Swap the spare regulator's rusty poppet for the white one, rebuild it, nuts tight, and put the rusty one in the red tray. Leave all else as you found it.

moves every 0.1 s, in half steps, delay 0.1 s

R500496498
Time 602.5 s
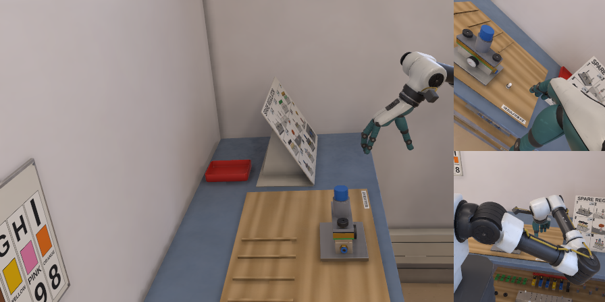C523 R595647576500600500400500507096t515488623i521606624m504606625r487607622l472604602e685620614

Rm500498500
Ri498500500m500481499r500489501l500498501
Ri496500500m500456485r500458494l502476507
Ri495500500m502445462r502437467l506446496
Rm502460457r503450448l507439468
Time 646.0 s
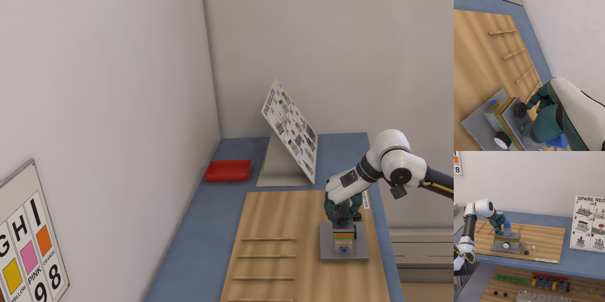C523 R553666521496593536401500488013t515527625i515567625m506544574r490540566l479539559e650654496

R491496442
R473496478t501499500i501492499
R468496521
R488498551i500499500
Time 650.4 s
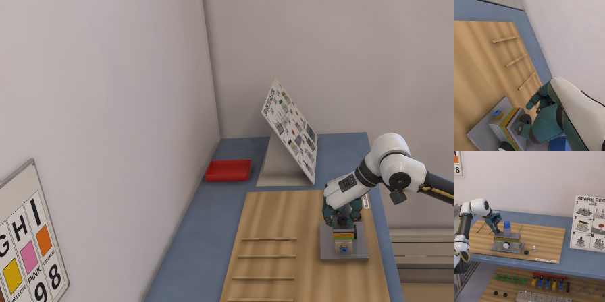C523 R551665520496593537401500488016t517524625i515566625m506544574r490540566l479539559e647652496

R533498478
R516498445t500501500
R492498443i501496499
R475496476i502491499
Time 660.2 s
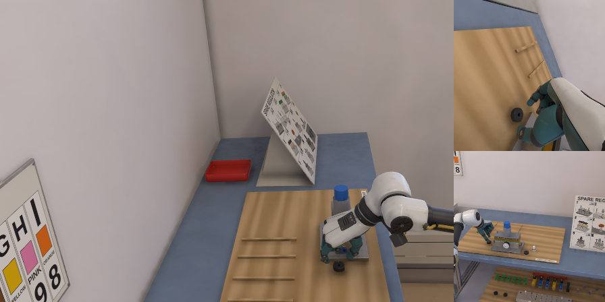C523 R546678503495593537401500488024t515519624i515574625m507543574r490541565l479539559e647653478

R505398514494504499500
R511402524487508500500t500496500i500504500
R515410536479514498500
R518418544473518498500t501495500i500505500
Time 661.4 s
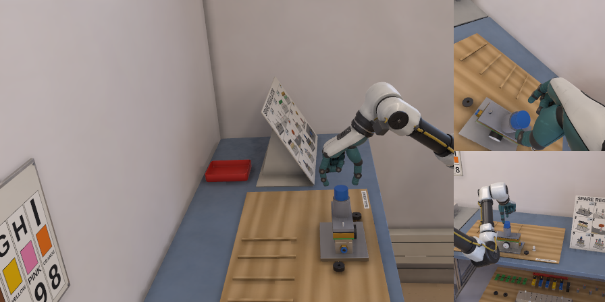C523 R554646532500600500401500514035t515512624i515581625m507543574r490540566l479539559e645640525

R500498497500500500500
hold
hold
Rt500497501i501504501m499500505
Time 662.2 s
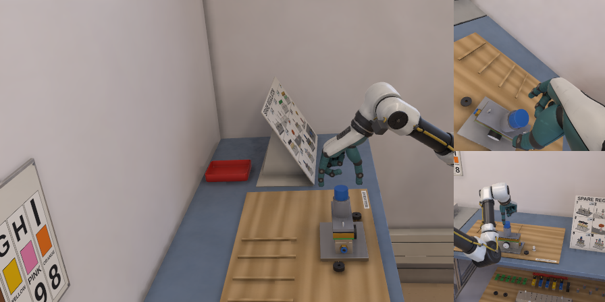C523 R554646532500600500401500514074t515495625i520599626m504569618r490540566l479539559e645640525

Rm503534506
Rm502517500
hold
hold
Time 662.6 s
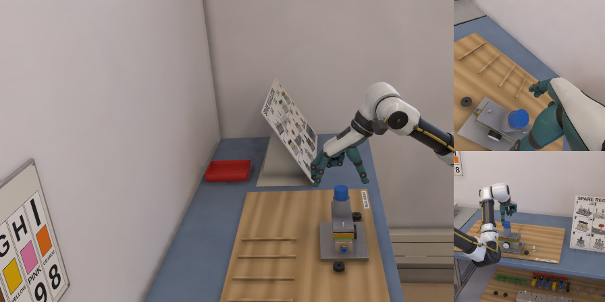C523 R554646532500600500401500514096t515487623i524606624m506605625r490540566l479539559e645640525

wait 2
R503514500t500513501i500488501m500491500
R502534503498500501500t500517501i500485501m500487500
R505550504t500515501i500487500m500487500
R506550501t500513500i500488500m500487500
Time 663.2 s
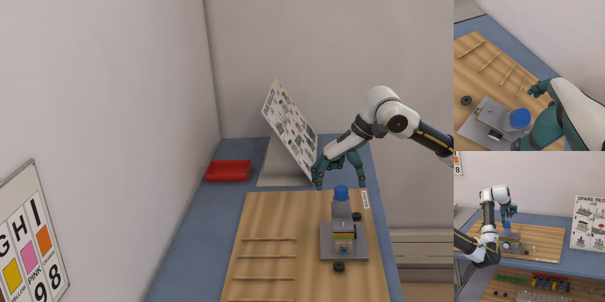C523 R554651533500600499401500514078t515501624i524593625m506596625r490540566l479539559e648642525

R504544499t500506500i500494500m500488500
R503534498t500510500i500490500m500488500
R502520496t500511500i500488500m500488500
R500508497t500511500i500488500m500488500
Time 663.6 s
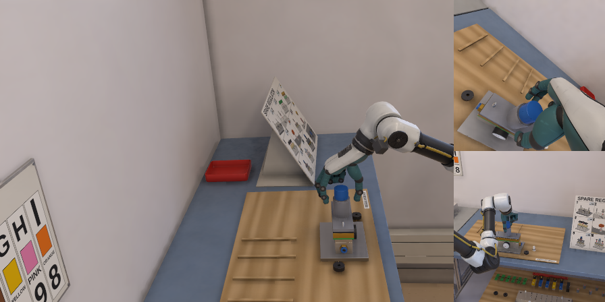C523 R554660533500600499401500514054t515512624i524582625m506581625r490540566l479539559e651644523

R500500497t500510500i500489500m500489500
Rt500508500i500495500m500495500
Rt500499500i499500500m500500499
Rt501508498i499496499m500496498r500500499l500500499
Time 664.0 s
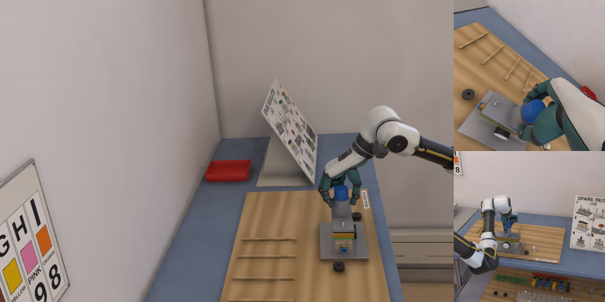C523 R554661533500600499401500514037t515520624i523572626m506572625r490540566l479539559e651644523

Rt502518496i499491498m500491497r500500497l501500497
R502496499t503525493i499487497m499488496
R502492499t502523494r500500497l501501497
R502474499t502525493i498486496m499487496r500500497l501500497
R502452499l500500498
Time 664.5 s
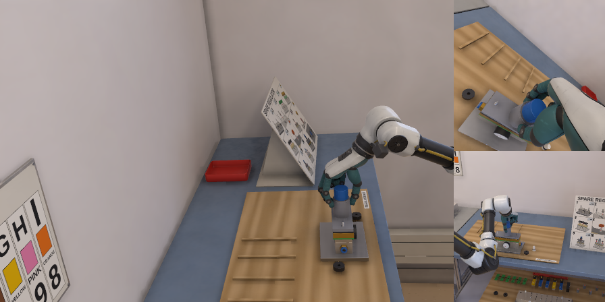C523 R554660533500600499401500514034t514522624i524571625m506570625r490540562l479540555e651644524

R502434499r500500497l500500498
R502428499t503525493i499486497l500500498
R502436499r500501497l500501498
R500448503
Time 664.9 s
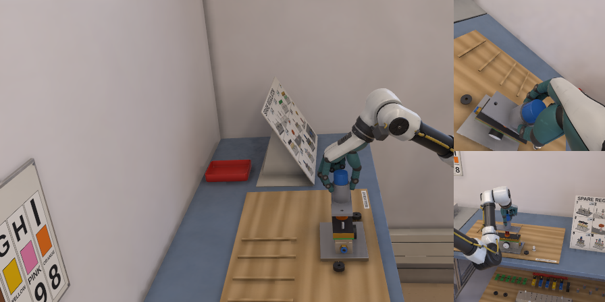C523 R554647533500600499401500514034t515521624i524571625m506570625r490540559l479540553e646640526

R488466521
R474482545r500501499l500501499
R460494570
R452502583
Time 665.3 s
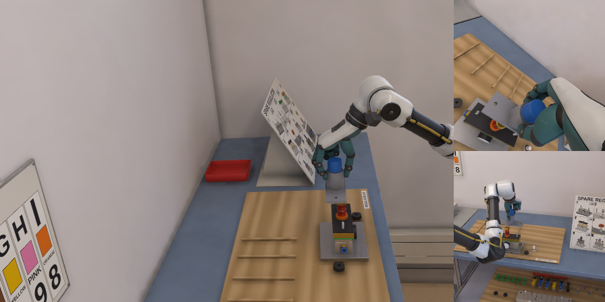C523 R549643541500600499401500514034t515521624i524570625m506569625r490542557l478541552e642635530

R447506590m500488497r499501499l500501499
R446512588
R448524584
R455540576
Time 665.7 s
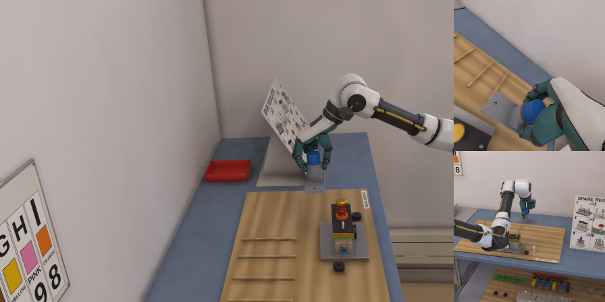C523 R538647560500600498401501514034t515521624i524570625m506569625r490542556l478542551e632625531

R470564557
R485584536
R496598515
R502600503
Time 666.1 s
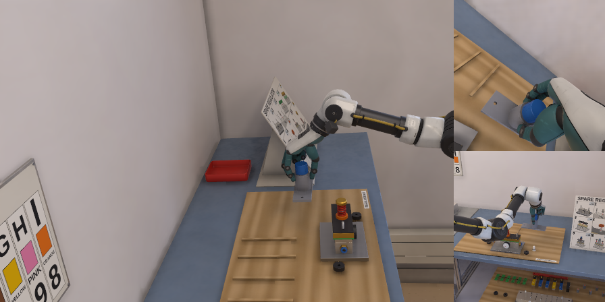C523 R533663569500600498401500514034t515521624i524570625m506569625r490542556l478542551e627622528

R504586495
R504566495
R501542494
R502526496
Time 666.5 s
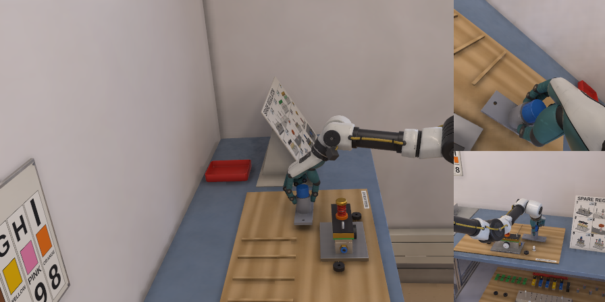C523 R533678569500600499401500514034t515521624i524570625m506569625r490542556l478542551e625624525

R503510498
R503500498
hold
hold
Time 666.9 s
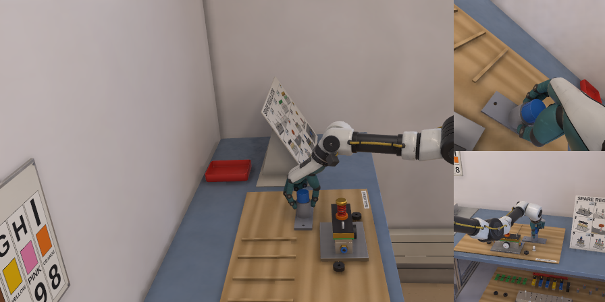C523 R533680569500600499401500514034t515521624i524570625m506569625r490542556l478542551e625623525

R503498498t501519496i498490498m500491497
Rt500507499i499497499m500497499
Rt500499500i500501500m500501500
Rt500497500i500503500m500503500
Rt500495500i500505500m500505500
Rt500487500i500514500m500516500r500500503l500498504
Rt500490500i500511500m500513500r500499504l500499503
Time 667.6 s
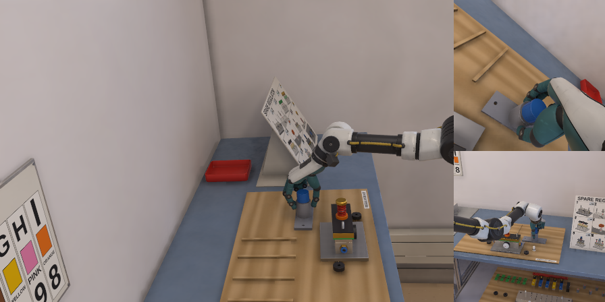C523 R533681569500600499401500514043t515517624i524575625m506574625r490542556l478542551e625623525

Rt500495500m500508500r500500505l501498506
Rm500501500r500500504l501500503
Rr500500503l500500503
R503490498r500500502l500500502
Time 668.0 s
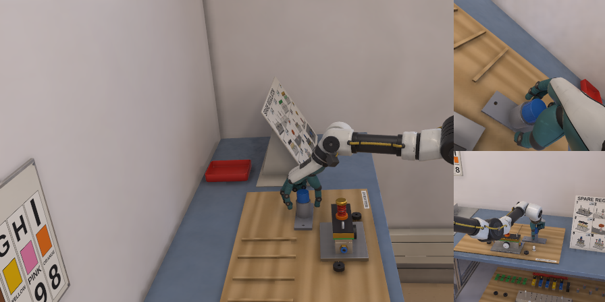C523 R533681569500600499401500514061t515509625i524585625m506585626r490542562l478540556e625623525

R503464498r500500502
R506434498t500499500
R512408489r500499501l501500501
R518402474t500497500i500502500m500503500r500499501
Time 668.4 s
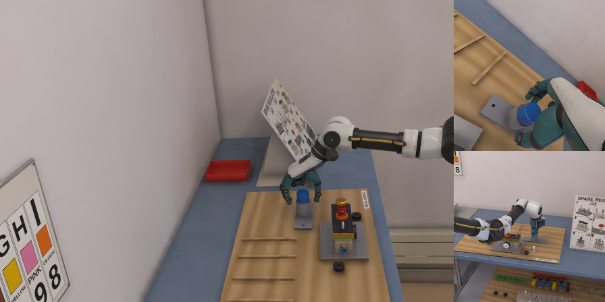C523 R534672569500600499401500514061t515509625i524585625m506585626r490542564l478540558e628625527

R531414452
R544432432r500499501l500499501
R554454412
R556470405
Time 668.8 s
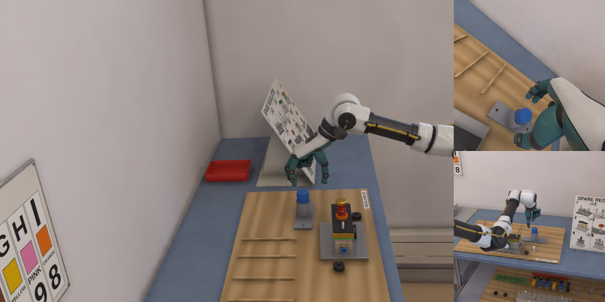C523 R540657558499600500401499514066t515506625i524586625m506587626r490540566l479539559e639632530

R557484400
R556490401
R546498415
R533504438
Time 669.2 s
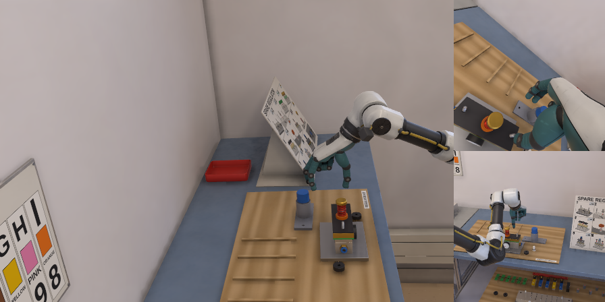C523 R551654539499600500401499514066t515506625i524586625m506587626r490540566l478539560e648640527

R518506464
hold
hold
hold
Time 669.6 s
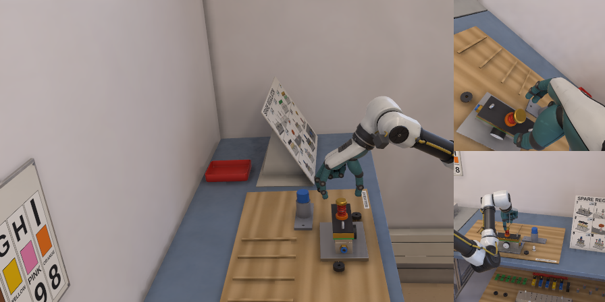C523 R554655533500600499401500514066t515506625i524586625m506587626r490540566l478539560e650643525

R503520498t500503500i499498500m500497500
R503544498t501508500i499496500m500496499l501500499
R502564496t500503500i500498500m500497500l501500500
R499564498t501511499i500494500m500494499r500500499l500500499
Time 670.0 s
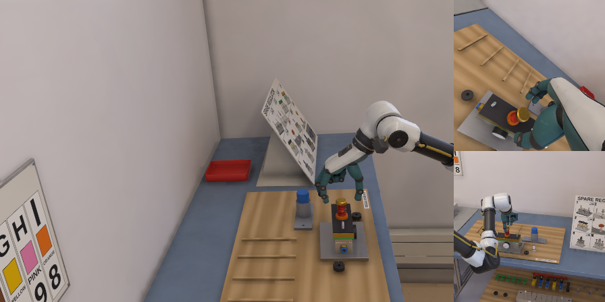C523 R554661533500600499401500514058t515511625i523584625m506584625r490540566l479539559e652645523

R500558497t500498500i500501500m501500500r500500501l500500501
R500546497t500503500i500495500m500495500
R500526497t499503500i500495500m500496501r500500501
R503512498t500504500i500495500m500494500
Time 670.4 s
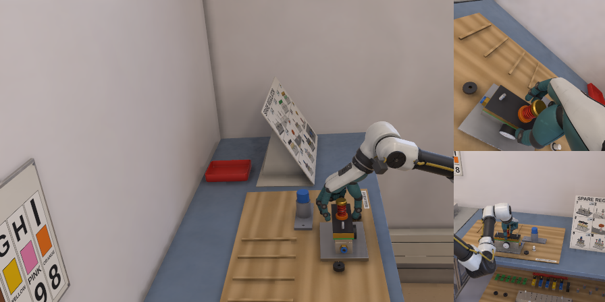C523 R554673533500600499401500514052t515514625i524580626m506580625r490540566l479539560e654647520

Rt500499500i500495500m500495500l500500499
Rt500501500i500499500m500499500
Rt501512498i499493499m500494498r500500498l500501498
Rt502526495i499489498m500489497r500500497l501500497
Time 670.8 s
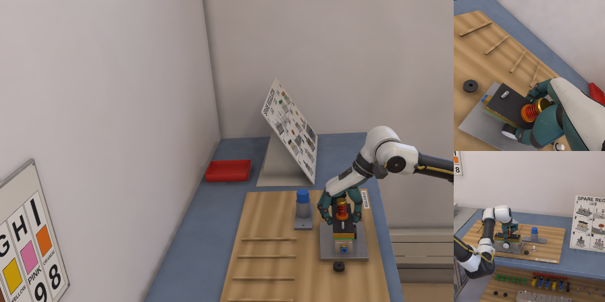C523 R554674533500600499401500514047t515515624i524577626m506577625r490540566l478539559e654648520

Rt502532492i499484497m500485496r500500497l501501497
Rr500500497
R500494497t502532491i498483496m499484495r500500497l501501498
R500482497r500500497l500500498
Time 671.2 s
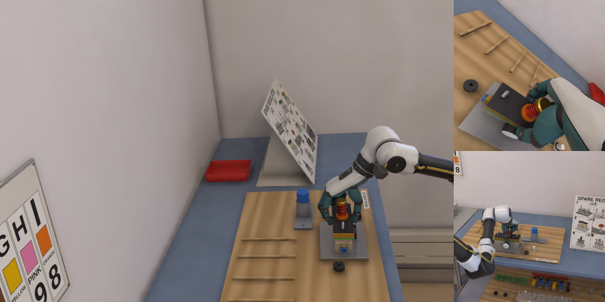C523 R554674533500600499401500514044t515517624i524576625m507576625r490540562l479540556e654648520

R499468496r500500497l500500498
R499456498500500500500
R500454497t503532491i499483497r500501497l500501498
R502450499
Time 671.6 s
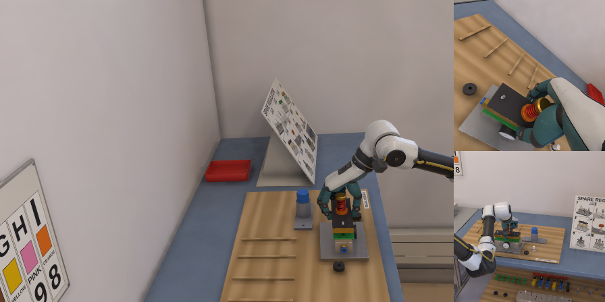C523 R554668533500600499401500514044t515517624i523576625m506576625r490540559l478540553e653646521

R503450498
R502454499r500501498l500501498
R498462497
R474470499
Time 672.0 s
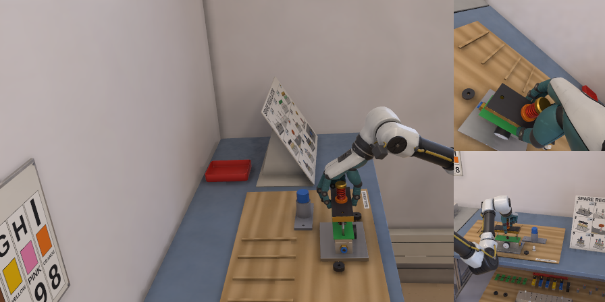C523 R554660533500600499401500514044t515517624i524576626m506576625r490542556l478542551e650644523

R449482498r500502499
R427494500
R418502497
R415504496
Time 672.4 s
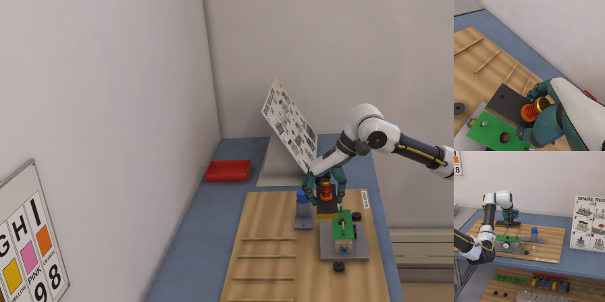C523 R538659533501600499401501514044t515517624i524576626m506576625r490543556l478542551e636640515

R415504496
R416508498
R422520499
R433540498
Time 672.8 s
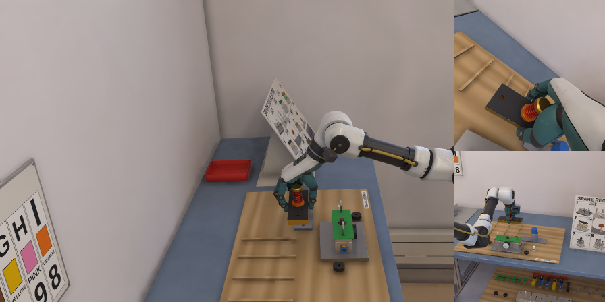C523 R523663533501600498401501514044t515517624i524576626m506576625r490543556l478542551e621630507

R452558496
R475572496
R495576496
R503566498
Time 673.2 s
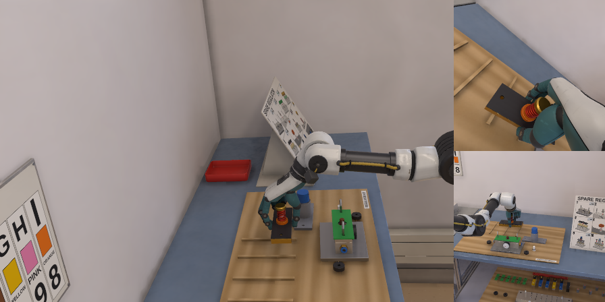C523 R516679533501600499401501514044t515517624i524576626m506576625r490543556l478542551e614624503

R506550498
R503532498
R503522498
R502510499
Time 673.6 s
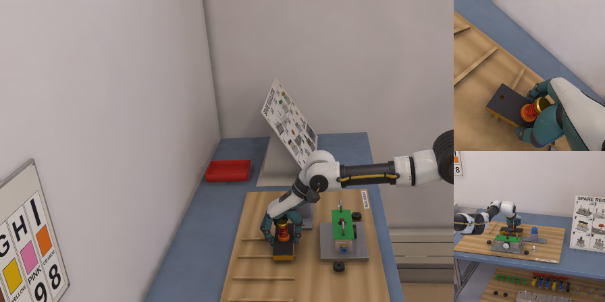C523 R516687533500600499401501514044t515517624i524576626m506576625r490543556l478542551e613623502

hold
hold
hold
R504500499t501517497i499491498m500492498
Rt500501500i500500501m500499500
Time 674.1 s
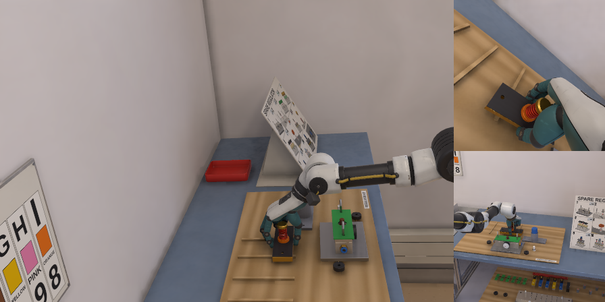C523 R516687533500600499401500514044t515517624i524576626m506576625r490543556l478542551e612621502

Rt500498500i500502500m500502500
Rt500496500i500504500m500504500
Rt500490499i500510499m500510500r500499502l500499501
Rt500489500i500511500m500512500r500496504l501497503
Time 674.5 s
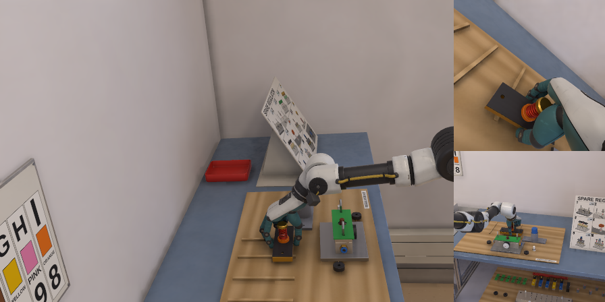C523 R516688533500600499401500514052t515513624i524580626m506580625r490543556l478542551e612621502

Rt500493500i500506500m500506500r500499505l500499504
Rt500499500r500499503l501499503
R505480496r500501505l501500505
R505452496
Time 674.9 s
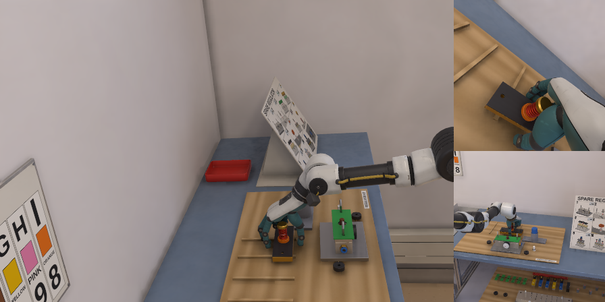C523 R516687533500600499401500514068t515505624i524588626m506588625r490541561l478540555e613622502

R506422498l500500504
R508396497r500500502
R523400498
R548422497r500499501
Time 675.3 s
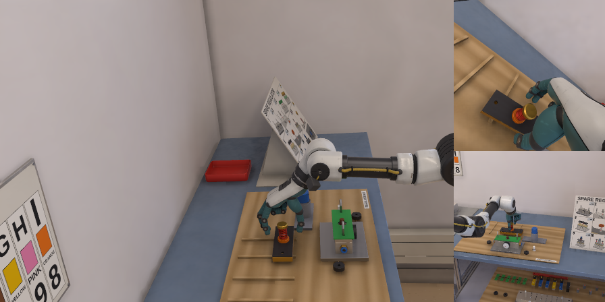C523 R517669533500600499401500514067t515506624i524588626m506588625r490541565l479539559e617627505

R573448498t500505500i500496500m500495500r500499501
R590466500
R604480502t500506500i500492500m500491500
R614492502t500505500i500496500m500495500
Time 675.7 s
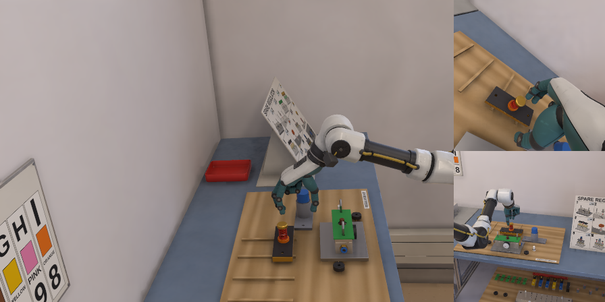C523 R534661533499600500401499514057t515511624i524583626m506582625r490540566l479539560e632639512

R614498502t500509500i500492500m500491500
R593506498t500511500i500488500m500488500
R566512495t500511500i500488500m500489500
R534510495t500509500i500494500m500495500
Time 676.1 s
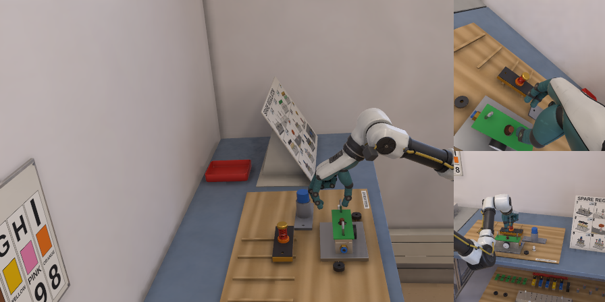C523 R552662533499600500401499514036t515520624i524572626m506571625r490540566l479539560e651645521

R512504496t500502500i500496500m500497500
Rt500502500
Rt500504499i500495499m500496499r500500499
R502500499t500503500i500497500m500497500r499500500
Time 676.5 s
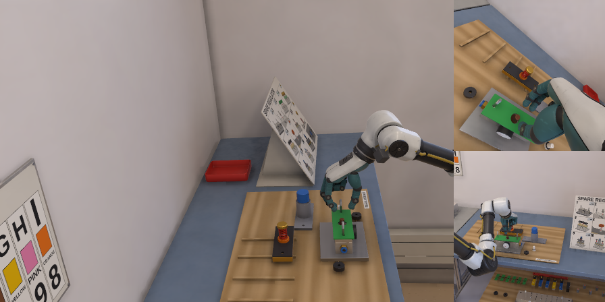C523 R555664532500600499401500514026t515526624i524567626m506566625r490540566l479539560e652645522

R503514498502500506500t500503499i500497499m500498499
R503532498503500510500t501507499i499496499m500497499r500500498l500500498
R505542496503500510500t500500501i500499500m500499500r501500500l501500500
R503538498t500503500i500498500m500498500r500500499l501500499
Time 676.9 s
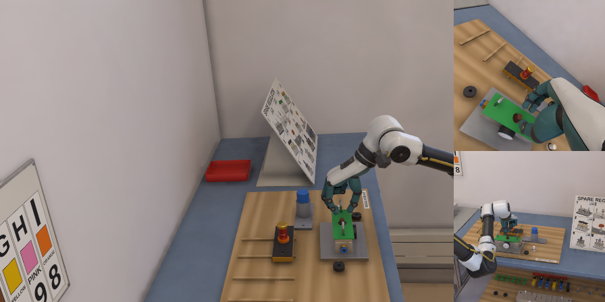C523 R555668532496600500401496514016t516532623i523562625m506563624r490540565l478539559e656648521

R502526496500500503500t499501501i500497501m500497501r500500501l500500501
R500512497t500504500
Ri500496500m500496500r500500501
Rt500504500i500496500m500495500
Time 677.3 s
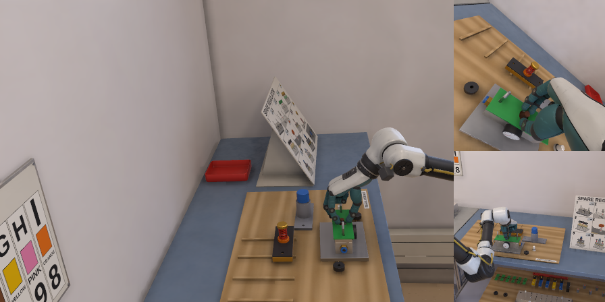C523 R554673532494600500401494514012t515533624i523559626m506560625r490540566l478539559e658649520

Rt500504500
Rt500502500m500499500
Rt500507497i499497498m500498498r500500498l501500499
Rt501512495i499494497m500496497r500500497l501500497
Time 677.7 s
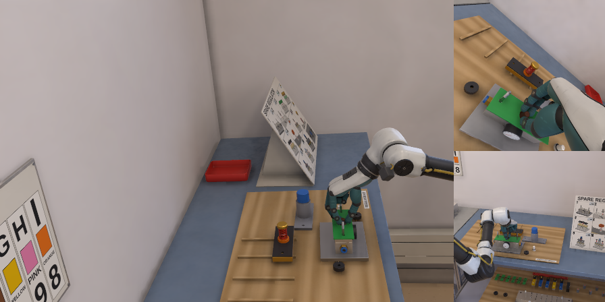C523 R555673532494600500401494514006t515536624i523556626m506557625r490540565l479539559e658649520

R500496497t501513495m500495497
R500476497i499494498m499494498r500500497l501500497
R502448499t501510497r500500497
R501426502l500500498
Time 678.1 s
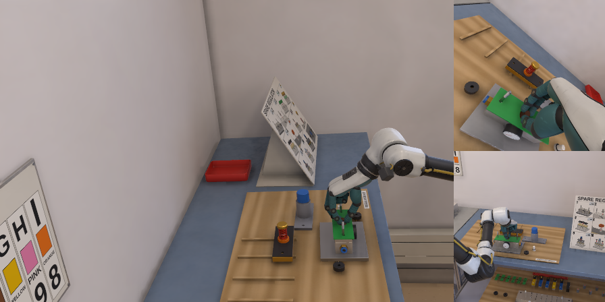C523 R555669532494600500401494514003t515538623i524555625m506556625r490540562l479539556e657648521

R504420505r500500497l500500498
R507436530
R511458562r500501497l500501498
R516484585
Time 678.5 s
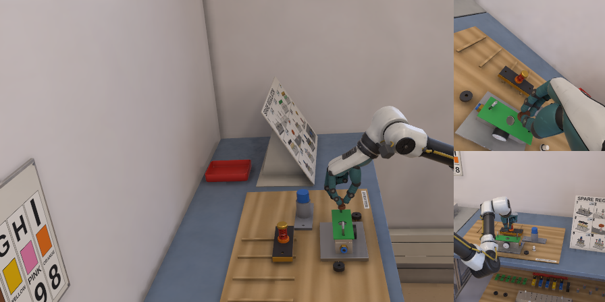C523 R555658536494600500401494514003t515538623i524555625m505556625r490540559l479540554e657641532

R519496596
R520502600m500495497r499501499l500501498
R519500603
R518504601501500502500
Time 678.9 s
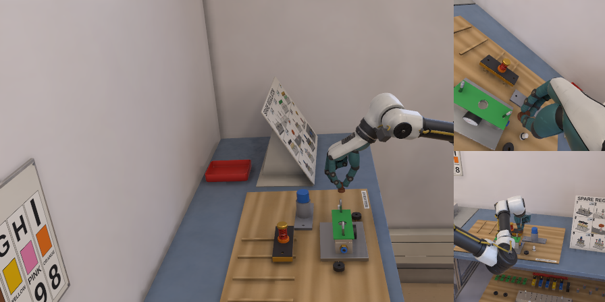C523 R559658556494600500401494514002t515538623i524555625m505556624r490541557l478541552e665626549

R519510598r500501499
R519534586
R517562570
R512582539
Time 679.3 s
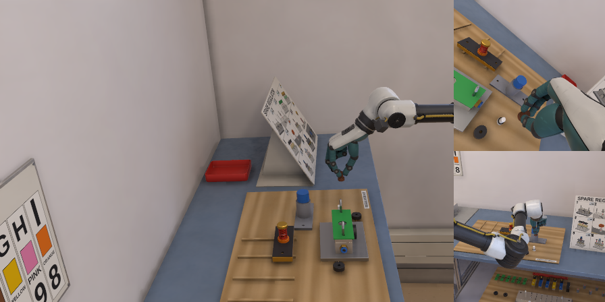C523 R563665577494600500401494514002t515538623i524555625m505556624r490542556l478541551e668620554

R505588514
R502572499
R500554497
R502536499
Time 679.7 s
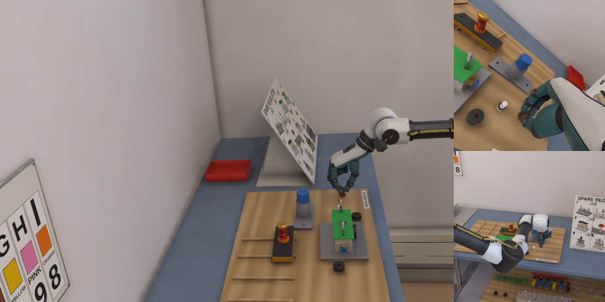C523 R564679579494600500401494514002t515538623i524555625m505556624r490542556l478541551e666628548

R503528498
R503514498
hold
hold
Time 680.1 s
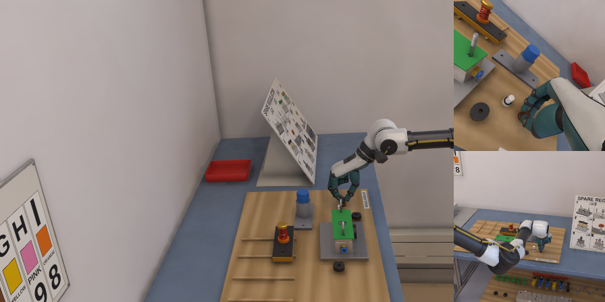C523 R564685579493600500401493514002t515538623i524555625m505556624r490542556l478541551e665630546

hold
Rt500505499i499497499m500497499
Rt500501500i500499500m500499500
Rt500498500i500502500m500502500
Rt500496500i500504500m500504500
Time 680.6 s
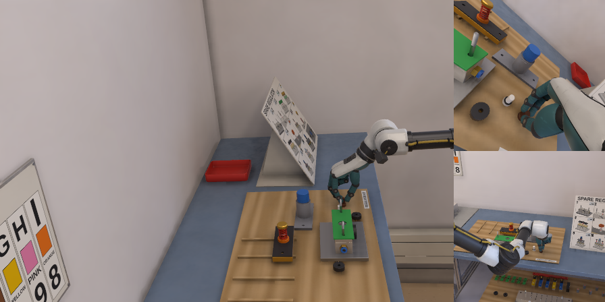C523 R564685579493600500401493514004t515537624i524556625m505556625r490542556l478541551e665630546

Rt500492500i500509500m500508500r500499502l500499501
Rt500492500i500509500m500508500r500499504l500499503
Rt500495500i500506500m501505500l501497504
R500498497r500499506l501499505
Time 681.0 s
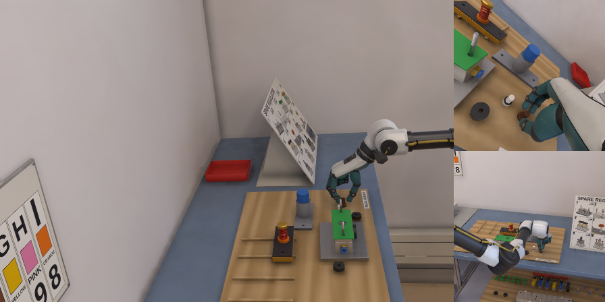C523 R564685579493600500401493514021t515529624i524565625m505565625r490541559l478540553e665630546

R500488497t500499501m501501501
R500468497r500500504l500500502
R496454488r500500502l500500502
R489456466r500500502
